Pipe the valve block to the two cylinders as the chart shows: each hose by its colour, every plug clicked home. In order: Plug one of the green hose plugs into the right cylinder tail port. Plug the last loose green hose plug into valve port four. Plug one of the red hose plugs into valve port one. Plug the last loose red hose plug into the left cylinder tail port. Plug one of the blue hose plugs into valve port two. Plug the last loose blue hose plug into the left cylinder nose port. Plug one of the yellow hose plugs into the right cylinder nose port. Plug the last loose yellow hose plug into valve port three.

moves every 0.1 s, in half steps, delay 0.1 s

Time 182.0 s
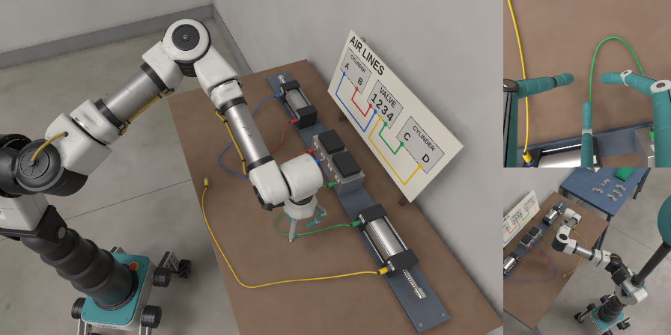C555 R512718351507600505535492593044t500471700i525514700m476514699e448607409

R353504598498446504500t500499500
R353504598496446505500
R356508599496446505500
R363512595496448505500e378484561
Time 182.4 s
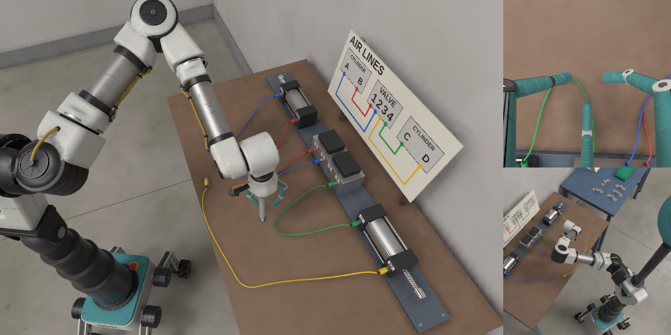C555 R488719367504600505505495600048t500470700i527515700m474515699e429601423

R402510566497462502500e421456520
R445504534e478430473
R481500511501492502500e527406434
Re547402413
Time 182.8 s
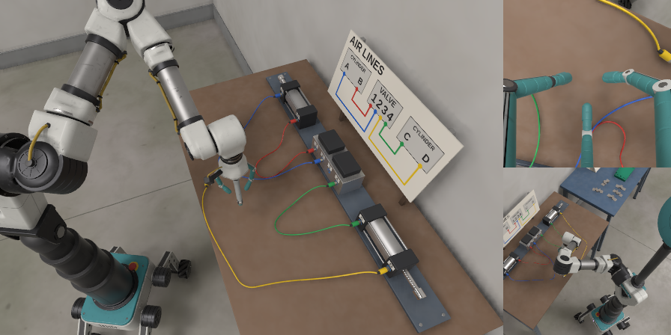C555 R470721379502600503481497598048t500470700i527515700m474515699e413594429

Re551406404
Re548414399
Re548422394
Re549432392
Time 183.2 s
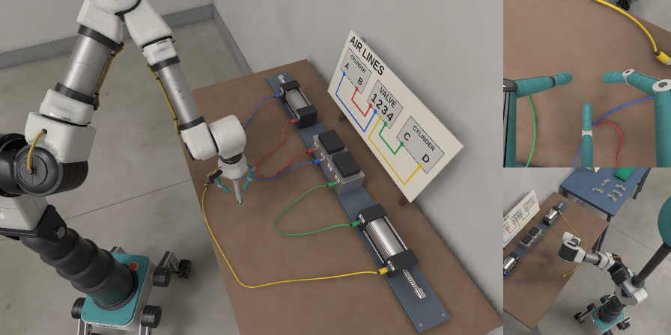C555 R470721380501600504480496598048t500470700i527515700m474515699e420578414

Re549442389
Re548452390
Re545464394
Re543474402
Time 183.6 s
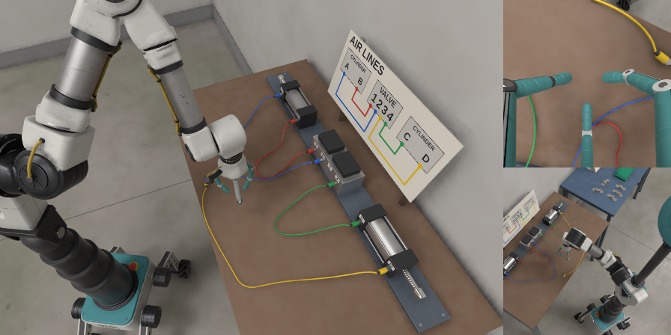C555 R470721380501600504480496598048t500470700i527515700m474515699e427567396

Re538484414
Re535490425
Re530496436
Re526500446
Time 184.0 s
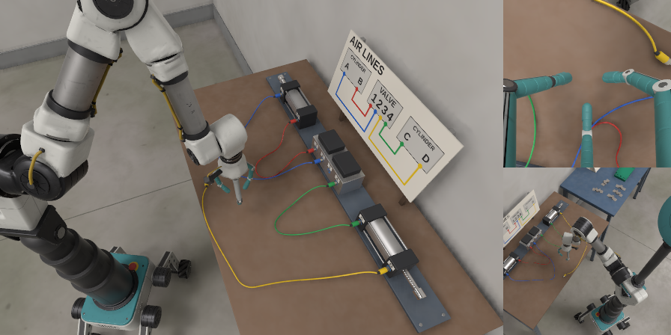C555 R470721380501600504480497598048t500470700i527515700m474515699e433562380

Re524502454
Re523504459
Re520506463
Re520508466
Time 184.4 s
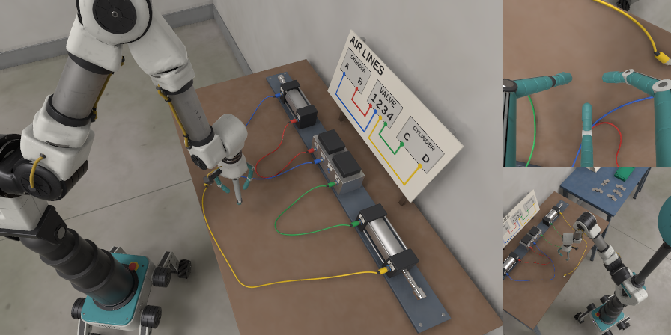C555 R470721380501600504480497598048t500470700i527515700m474515699e436561371

Re519508468
Re518508471
Re518508471
Re519510473
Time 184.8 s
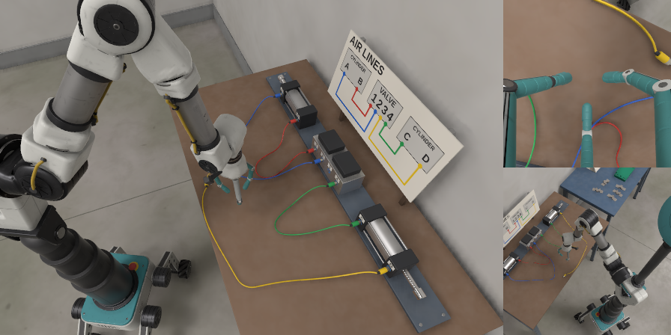C555 R470721380501600504480497598048t500470700i527515700m474515699e438562365

Re519510473
R490498503500496500500t500499500e517510477
R452504530498482501500e507508505
R410512561497466499500e500506537
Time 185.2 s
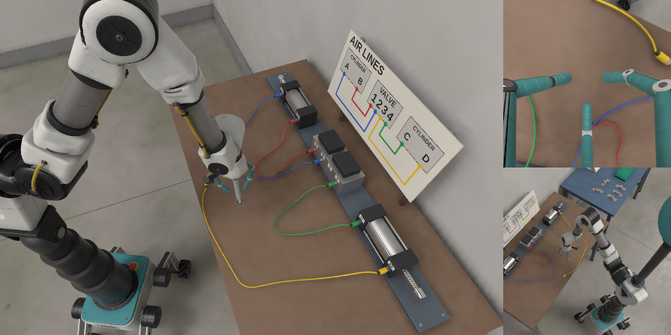C555 R470721380501600504480497598048t500469700i527515700m474515699e440562360

R380520580496456500500
R372528582496454500500
R391532567498460501500
R419532548500470500500
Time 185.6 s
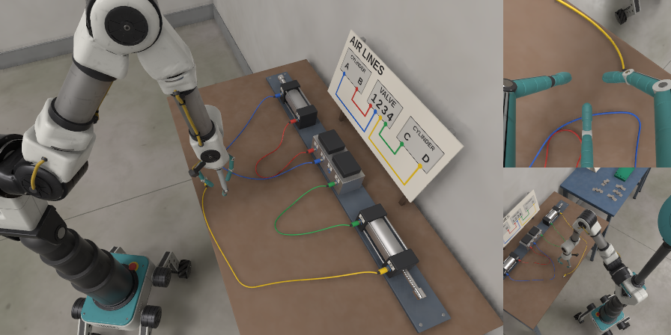C555 R454724391501600501460499592049t500469700i527515700m474515699e438563370

R453522527
R477510513
R490502503501498502500
hold
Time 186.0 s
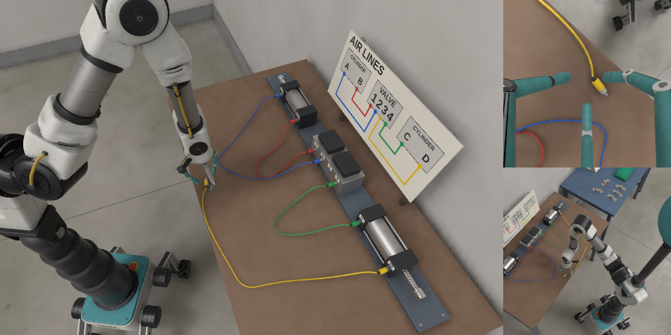C555 R444728397501600501449500586049t500469700i527515700m474515699e439566378

hold
hold
R495516499500504500500t500505500i496498500m504498500
R490534499500506500500
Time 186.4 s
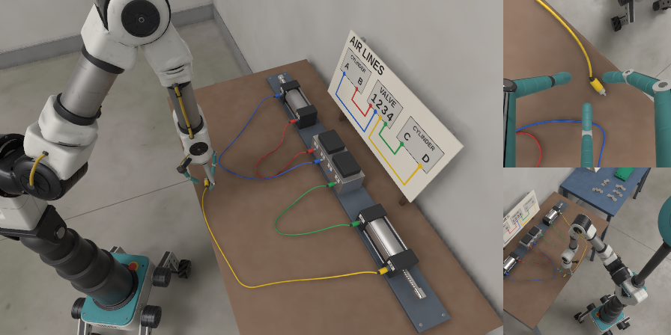C555 R444729397500600501448499586049t500469700i527515700m474515699e439566377

R492552498500508500500t500505500i496498500m504498500
R494554497t500505500i496497500m504498500
R495540496t500505500i496497500m504498500
Rt500505499i494497499m505497499
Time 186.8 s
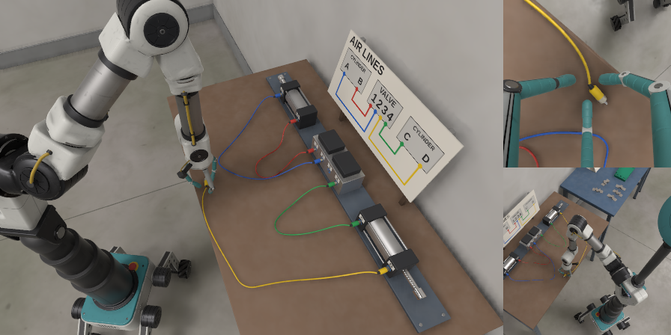C555 R443737397500600501452499587035t500476700i521512700m479512699e445573380

Rt500501500i498499500m501499500
hold
hold
R497498499t500501500i499500500m500500501
R498500501t500505498i494497498m506497498
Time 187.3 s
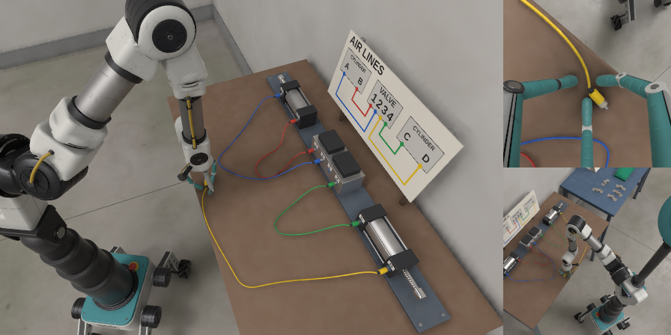C555 R443739397500600501452499588030t500478700i518510699m481511699e447576380

Rt500502500i498499500m501499500
Rt500504500i497498500m504498500
R497498499i498499501
Rt500504500i497498500m503498500
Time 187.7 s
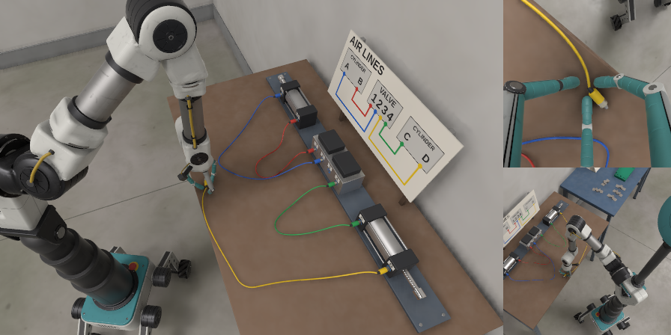C555 R443739397500600501452499588024t500482699i515509699m484509699e447576381

Rt500504500i497498500m504498500
R497498499t500504500i496498500m504498500
Rt500504500
Rt500504500i496498500m500500501
